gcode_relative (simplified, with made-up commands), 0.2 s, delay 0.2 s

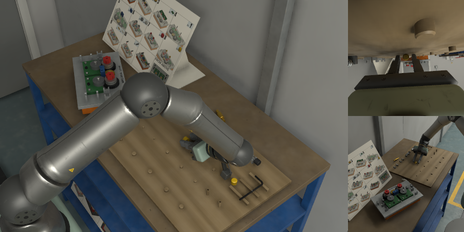R 550 15 28, -7 86 -50, -100 -8 0, 32. Base. Camera -39 -680 1040, 43 56 -71, 80 -61 0

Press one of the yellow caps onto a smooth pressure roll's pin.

G91 G1 X0.0 Y0.7 Z-0.3 A0.0 B0.1 C0.5 S7.6
